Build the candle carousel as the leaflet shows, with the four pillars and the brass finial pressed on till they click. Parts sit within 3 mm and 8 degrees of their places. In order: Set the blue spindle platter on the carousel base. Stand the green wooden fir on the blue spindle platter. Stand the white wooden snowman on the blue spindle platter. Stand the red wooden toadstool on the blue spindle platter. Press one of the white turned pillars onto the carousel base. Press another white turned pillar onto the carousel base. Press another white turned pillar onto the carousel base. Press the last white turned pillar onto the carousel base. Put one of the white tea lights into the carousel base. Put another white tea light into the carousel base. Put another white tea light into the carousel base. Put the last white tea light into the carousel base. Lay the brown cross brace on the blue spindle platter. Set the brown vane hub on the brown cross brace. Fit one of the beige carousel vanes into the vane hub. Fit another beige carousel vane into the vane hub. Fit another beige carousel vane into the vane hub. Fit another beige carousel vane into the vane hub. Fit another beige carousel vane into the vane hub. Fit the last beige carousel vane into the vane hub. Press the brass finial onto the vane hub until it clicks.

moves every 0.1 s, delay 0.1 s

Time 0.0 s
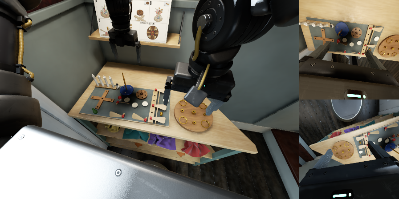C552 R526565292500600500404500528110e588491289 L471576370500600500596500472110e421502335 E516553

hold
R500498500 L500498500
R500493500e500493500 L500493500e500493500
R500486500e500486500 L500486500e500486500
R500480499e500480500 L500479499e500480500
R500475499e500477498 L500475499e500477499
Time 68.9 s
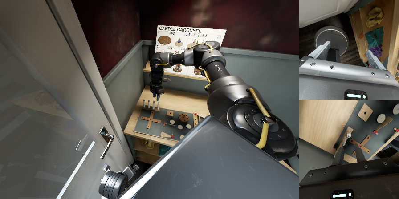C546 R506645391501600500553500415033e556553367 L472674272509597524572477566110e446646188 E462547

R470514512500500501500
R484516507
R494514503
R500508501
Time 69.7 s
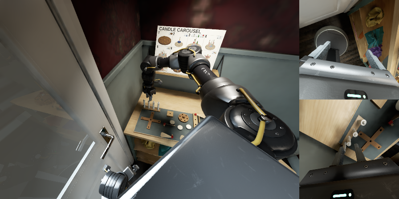C546 R497651395500600500553500415033e545557368 L471674272509597524572477566110e446646188 E462547

R500509501
R500518502
R500525501
R499527500
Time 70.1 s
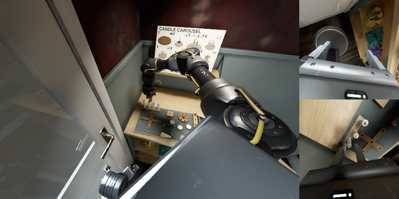C546 R497657396500600500553500416033e543561368 L471674272509597524572477566110e445646188 E462547

R500527500
R499524500
R499517500
R500511500
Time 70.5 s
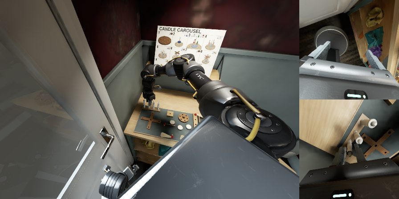C546 R497666395500600500554500416033e541566367 L471674272509597524572477566110e446646188 E462547

R500504501
R500502500
hold
R500500499500500500468
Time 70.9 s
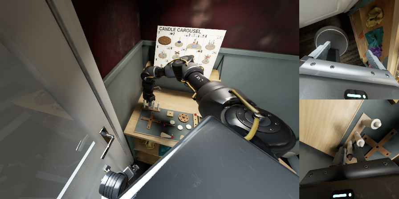C546 R497668396500600500553500415033e540568366 L471674272509597524572477566110e446646188 E462547

hold
hold
hold
hold
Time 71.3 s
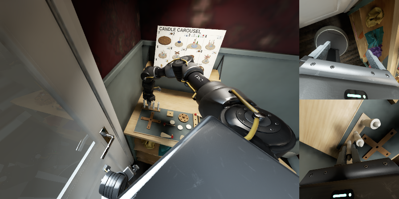C546 R497668396500600500553500415015e541568366 L471674272509597524572477566110e446646188 E462547

hold
R500496500
R499491500
R499485501
R499481501
R500482501
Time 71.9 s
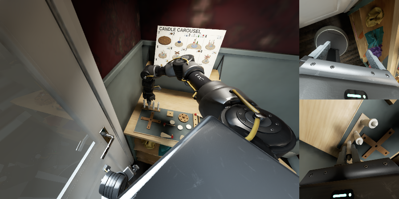C546 R496664396500600500553500415015e542565367 L471674272509597524572477566110e446646188 E462547

R500488500
R500493500
hold
hold
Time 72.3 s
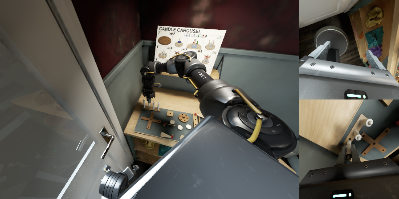C546 R496660396500600500553500415015e543563367 L471674272509597524572477566110e446646188 E462547

hold
R500489499e501490502
R500477500
R501460500
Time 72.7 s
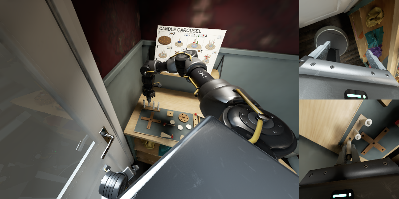C546 R496656396500600500553500416015e543561367 L471673272509597524572477566110e446645188 E462547

R505450498e513466502
R516449493e524461500
R529458487e534461497
R541476480e547475494
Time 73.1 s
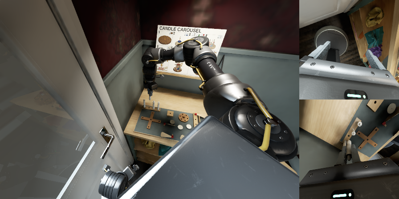C546 R503636394500600501553501415015e553544368 L472673272509597524571477566110e446646189 E462547

R549492475
R554505473
R555509475
R554511475
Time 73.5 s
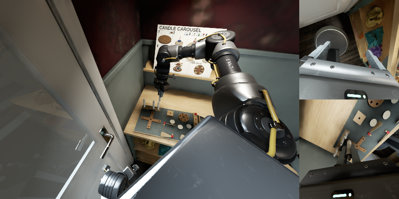C546 R523634383500600501553501415015e575543363 L471672272509597524572477566110e446646189 E462547

R553510475
R553509473e551507476
R554508472
R553507473
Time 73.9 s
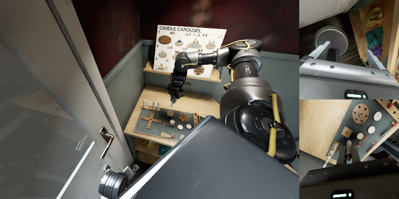C546 R545640373500600501553501415015e598548353 L472674272509597524572477566110e446646188 E462547

R553508474
R553508475
R552509474
R551510475
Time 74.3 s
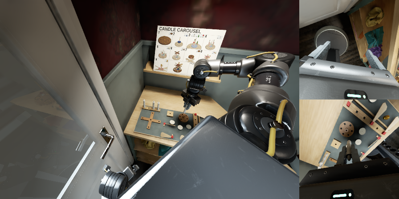C546 R566643363500600500553500415015e617553337 L471674272509597524572477566110e446646188 E462547

R551511475
R552511475e533502452
R554510475e529498451
R554509475
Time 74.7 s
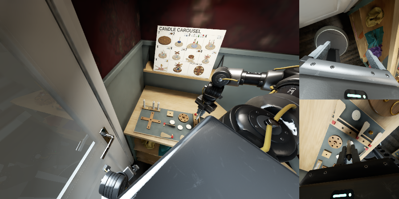C546 R588647353500600500554500416015e631554318 L471674272509597524572477566110e446646188 E462547

R553510474
R552510474
R553510475e514497454
R552509476e511501455
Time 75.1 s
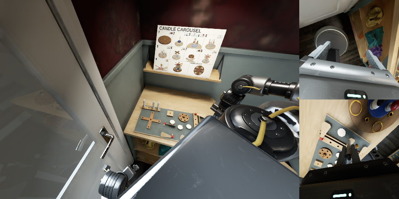C546 R607650344500600500554500416015e637553302 L471673272509597524572477566110e446646189 E462547

R550509477
R541514480
R529518486
R514517493
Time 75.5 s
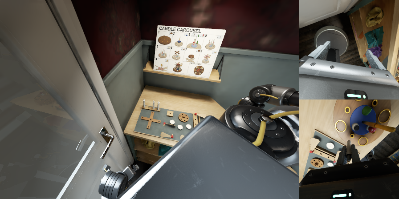C546 R625656335500600500553500415015e641553287 L471673272509597524572477566110e445646189 E462547

R505513498
R500508500
R499504499
hold
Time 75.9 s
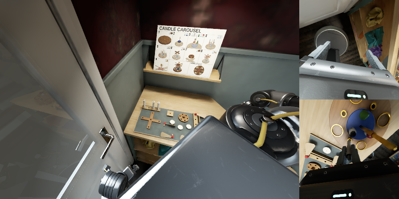C546 R628661334500600500553500415015e641555286 L471673272509597524572477566110e446646188 E462547

hold
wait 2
R500501499
R499502498
R499503499
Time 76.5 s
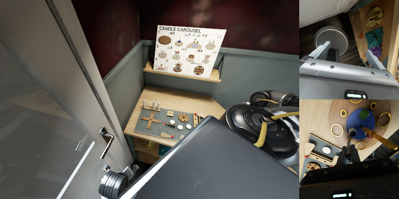C546 R628661333500600500553500415015e641555286 L471673272509597524572477566110e446646188 E462547

R499504500
R500506500
R500507500e499507502
R500508500e499509502
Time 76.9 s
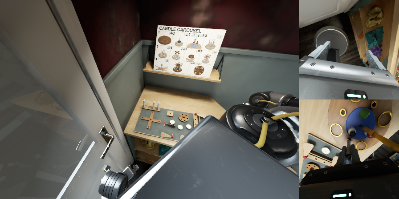C546 R628663333500600500553500415015e641556286 L471673272509597524572477566110e446646189 E462547

R499509500
R499508499
R499507500
R499507500
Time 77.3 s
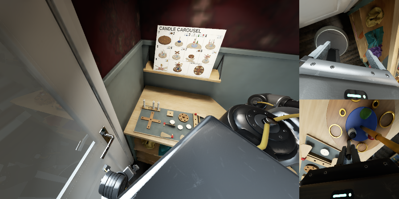C546 R628665334500600501553500415015e641558287 L472673272509597524571477566110e446646189 E462547

hold
hold
R499505499500500501509
R499502499
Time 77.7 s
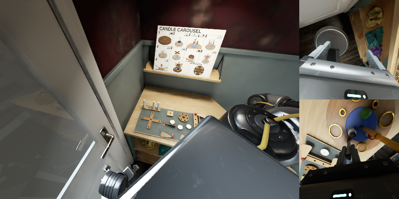C546 R628665334500600500553500415015e641558287 L472674273509597524572477566110e446646189 E462547

R499499499
R499495500500500500509
R499494500
R499494500
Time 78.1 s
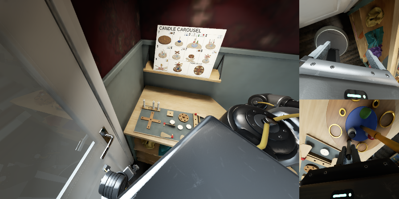C546 R627665333500600500553500415016e640557286 L471673272509597524572477566110e445646188 E462547

R499496499500500500509
hold
hold
R500499500500500500514
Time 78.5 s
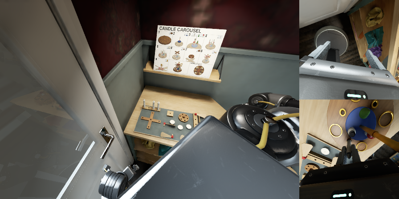C546 R627664333500600500553500415016e641557286 L471673272509597524572477566110e446646188 E462547

R500499500500500500507
R500497499
R500488500
R499476500
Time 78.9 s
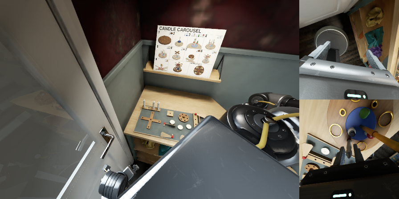C546 R627663333500600500553500416023e641556286 L471673272509597524572477566110e446646189 E462547

R498460500e502481489 Le500501500
R496451500e501478488 Le500501499
R481457508e499483503
R465471517500500500510e497485522
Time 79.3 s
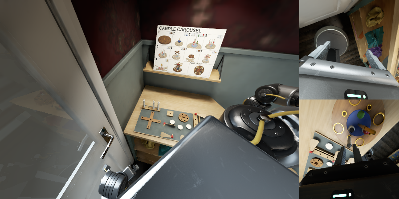C546 R627649333500600500554500416023e641549282 L471673272509597524572477566110e445646189 E462547

R452488526
R448498530
R446502530e485500556
R447501527
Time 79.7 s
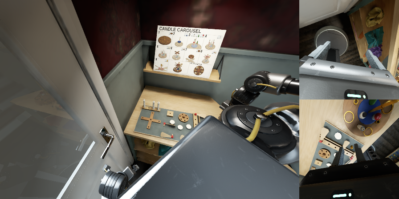C546 R610642342500600501554500416033e639547296 L471674272509597524572477566110e446646188 E462547

R446502526
R446503527
R446504528
R446504530
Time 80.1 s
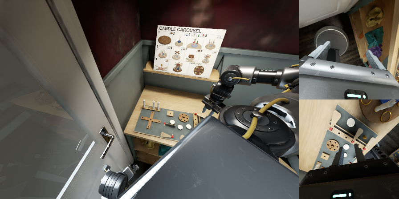C546 R585643355500600500553500415033e627550324 L472673272509597524572477566110e446646189 E462547

R446503531
R447502529
R447500528
R448499526e457508539
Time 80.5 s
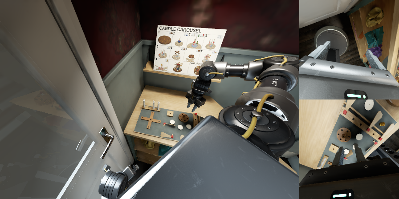C546 R563644367500600500554500416033e611555343 L471673272509597524572477566110e446646188 E462547

R448499527e455503536
R448500528
R446501528500500500500e447499532
R446501527e446494528
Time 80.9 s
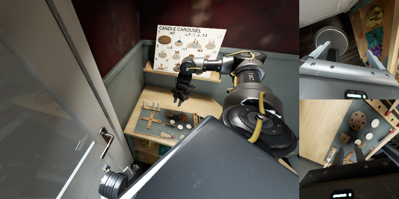C546 R545644377500600500553500415033e596556354 L471673272509597524572477566110e445646189 E462547

R447501527e444490525
R450502526e445494521
R460507520e456500513
R473514513
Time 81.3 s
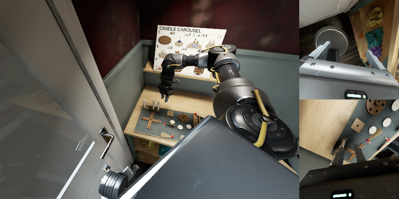C546 R523645388500600500553500415033e574553364 L472673272509597524572477566110e446646189 E462547

R488515505
R496511502
R500506500
hold
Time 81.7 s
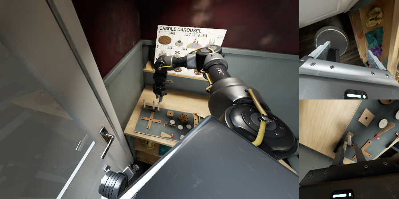C546 R516650391500600500553500415033e565556366 L471673272509597524572477566110e446646188 E462547

hold
hold
R502509500
R503518499
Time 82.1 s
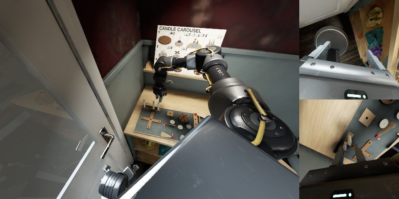C546 R516650391500600500554500416033e565556366 L472673272509597524572477566110e446646189 E462547

R503526499
R501528501
R500528501
R500525500
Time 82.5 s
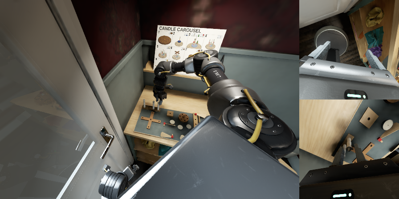C546 R517660391500600500553500416033e563561366 L471673272509597524572477566110e446646189 E462547

R500518499
R501511499
R500505499
hold
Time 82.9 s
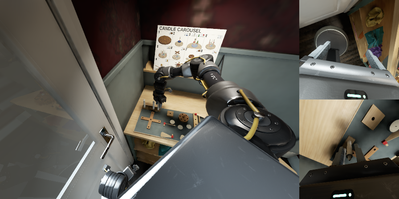C546 R517668391500600500553500415033e562566366 L471673272509597524572477566110e446646189 E462547

hold
R500500500500500500468
hold
hold
R500499500
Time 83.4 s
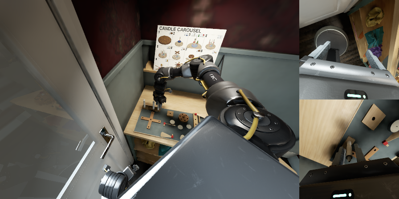C546 R517668391500600500553500415024e562566366 L471673272509597524572477566110e446646189 E462547

hold
hold
R500499500
R500494500
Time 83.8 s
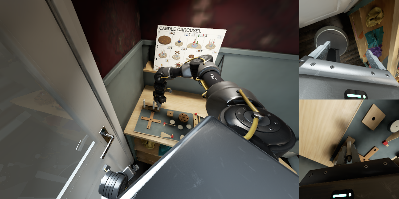C546 R517668391500600500553500416015e562566366 L472673272509597524572477566110e446646189 E462547

R500488500
R500482499
R501481499
R500484499
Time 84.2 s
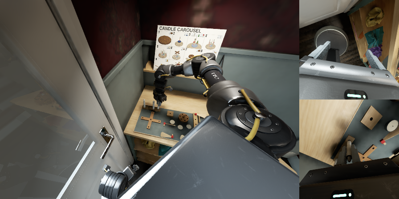C546 R517662391500600500553500416015e564563366 L471673272509597524572477566110e446646189 E462547

R500489500
hold
hold
hold
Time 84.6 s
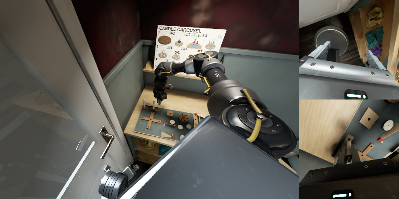C546 R517659391500600500553500415015e564561366 L472673272509597524572477566110e446646189 E462547

R510499496
R522499491e523494495
R538498486
R549497482
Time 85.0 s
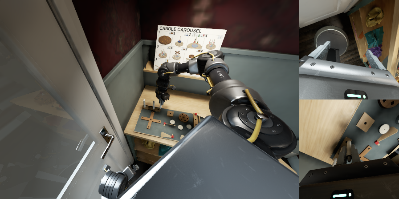C546 R523659389500600500554500416015e569561365 L472673272509597524572477566110e446646188 E462547

R555497481
R556496481
R554496482
R554497482
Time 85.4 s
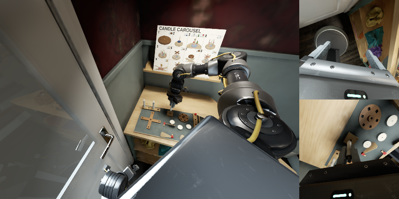C546 R547657380500600500553500415015e594558355 L471673272509597524572477566110e446646188 E462547

R553497482
R554497481
R554497480
R555497479
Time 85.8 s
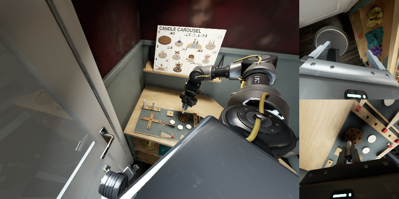C546 R569656373500600500553500416015e612556342 L471673272509597524572477566110e446646188 E462547

R555496478
R555497479500500501500e534493458
R555497480e530495457
R556496480e527496458
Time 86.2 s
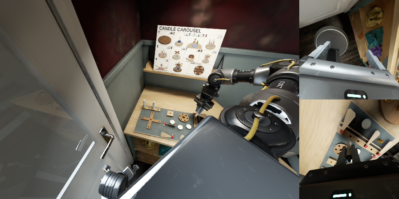C546 R592655365499600500554501416015e626552326 L471673272509597524572477566110e446646189 E462547

R556495480e524494458
R555496480e521494461
R554496480
R554497480
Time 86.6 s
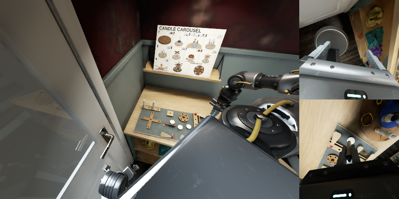C546 R612653358499600500554501416015e633551313 L471673272509597524572477566110e446646189 E462547

R554497481
R555497481e508492475
R554498481e506495479
R549502482e504500484
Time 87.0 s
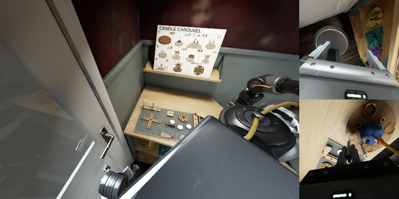C546 R634652350499600500554501416015e638547301 L471673272509597524572477566110e446646189 E462547

R536511488
R522518493
R510518498
R503514499
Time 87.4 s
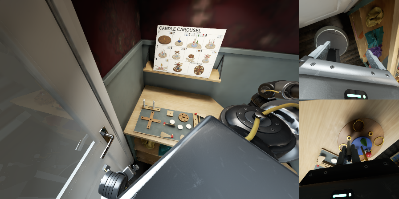C546 R648658345499600500554501416015e638549298 L471673272509597524572477566110e446646189 E462547

R499508500
R499504500
hold
hold
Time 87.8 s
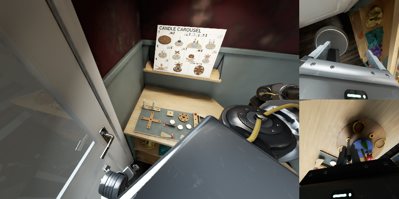C546 R648660345499600500554501416015e638550299 L471673272509597524572477566110e446646189 E462547

hold
R500501501
R501501502499500500500
R500503503
R500505502
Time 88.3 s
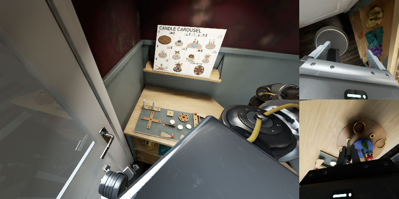C546 R648661346499600499554500416015e638551301 L471673272509597524572477566110e446646189 E462547

R500507501
R500507499
R500507499
R500508500
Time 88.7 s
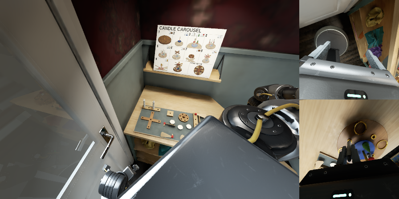C546 R648663346499600499554500416015e637552302 L471673272509597524572477566110e446646189 E462547

R500508501
R500506501
R500504501
R500504501
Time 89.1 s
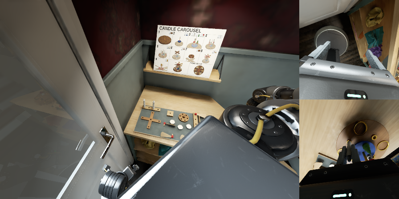C546 R649665346499600499553500415015e637553303 L472673272509597524571477566110e446646189 E462547

hold
hold
R500501501500500501509
R500498501
